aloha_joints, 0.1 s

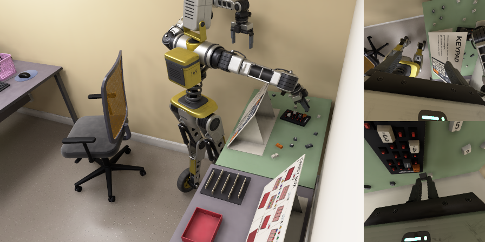R joints 56 75 -88 104 -142 73 114, 398 -484 65, 21 -50 -84, 92 39 0, 15. L joints 125 -9 -82 86 125 -93 99, 260 -131 422, 0 0 -100, 0 -100 0, 110. Torso joints 478. Base. Camera -1010 -1199 1197, 47 64 -61, 74 -66 -12
[2.187, -0.159, -1.436, 1.497, 2.176, -1.631, 1.720, 1.00, 0.976, 1.302, -1.534, 1.816, -2.474, 1.270, 1.985, 0.14, 0.478, 0.000, 0.000, 0.000]

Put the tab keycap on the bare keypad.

[2.187, -0.159, -1.436, 1.498, 2.176, -1.631, 1.720, 1.00, 0.947, 1.297, -1.520, 1.829, -2.429, 1.376, 2.154, 0.11, 0.478, 0.000, 0.000, 0.000]
